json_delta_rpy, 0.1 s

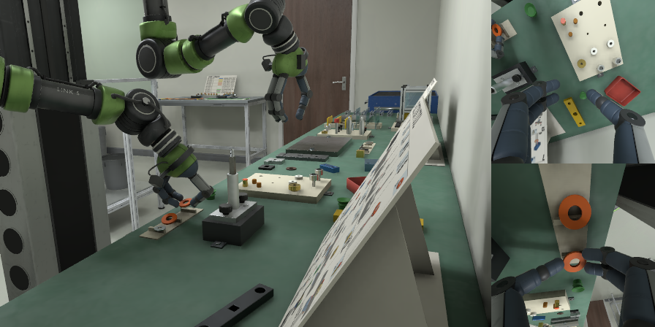R 249 36 23, -6 33 -94, -100 -2 6, 24, tips 0 -20 129, 12 20 130, -12 22 131. L 443 198 212, 0 0 -100, 50 87 0, 40, tips 0 29 145, 12 -28 146, -12 -28 146. Base. Camera 711 -693 313, -39 89 -23, 92 39 -3

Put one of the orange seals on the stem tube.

{"right": {"position": {"x": 0.2, "y": 0.1, "z": 0.5}, "grip": 0.16}}
